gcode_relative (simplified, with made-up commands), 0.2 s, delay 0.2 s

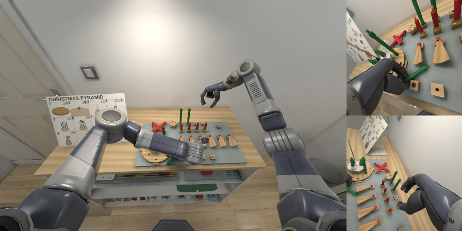R 634 -188 231, -16 14 -98, 67 74 0, 32, tips 14 24 124, 24 70 125, 7 70 125, -10 40 66, -21 39 59. L 434 -15 27, 0 0 -100, -79 -61 0, 10, tips 15 -35 124, 23 -60 125, 6 -60 125, -9 -40 63, -21 -39 57. Base. Camera 118 -1 613, 74 1 -67, 1 -100 0

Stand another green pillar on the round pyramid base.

T2 G91 G1 X0.2 Y0.3 Z3.2 A0.0 B0.0 C0.0 S0.0
T2 M100 (ring) -0.5 0.0 -1.3
T2 M100 (little) -0.1 -0.5 -1.1
